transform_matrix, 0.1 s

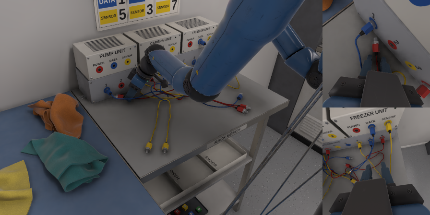R 543 -223 186, 53 0 -85, -1 -100 -1, 29. L 648 179 19, 38 30 -87, 62 -79 0, 26. Base. Camera -162 613 629, 65 -48 -59, -58 -82 2
right matrix: 0.848 -0.013 0.529 0.543 -0.015 -1.000 -0.001 -0.223 0.529 -0.006 -0.849 0.186; gripper: 0.029
left matrix: 0.689 0.616 0.380 0.648 0.539 -0.787 0.300 0.179 0.484 -0.002 -0.875 0.019; gripper: 0.026
base: 0.000 0.000 0.000

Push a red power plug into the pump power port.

right matrix: 0.849 -0.013 0.529 0.543 -0.015 -1.000 -0.001 -0.223 0.529 -0.007 -0.849 0.185
left matrix: 0.636 0.683 0.360 0.650 0.595 -0.731 0.335 0.180 0.491 0.001 -0.871 0.020
